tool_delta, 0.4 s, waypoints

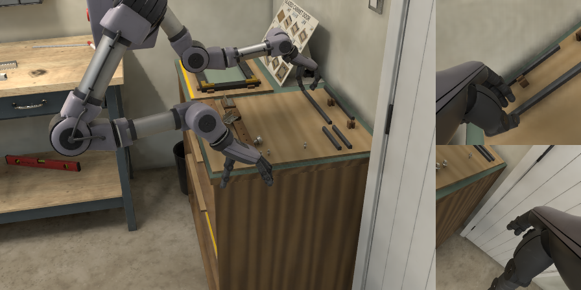R 42 750 1083, 1 99 -10, 97 2 23, 96, tips 15 -12 123, 26 105 124, 5 106 125, -16 106 122, -40 102 103. L 307 764 1709, 5 100 0, -99 5 -13, 20, tips 15 -29 124, 22 -65 125, 5 -64 125, -11 -40 66, -27 -38 60. Base. Camera 843, -2 51 86, 100 4 0

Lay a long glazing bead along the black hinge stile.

R500500500500500500500 L539477531494499495501t500500500i500499500m500500500r500500500l500500499 B500500500
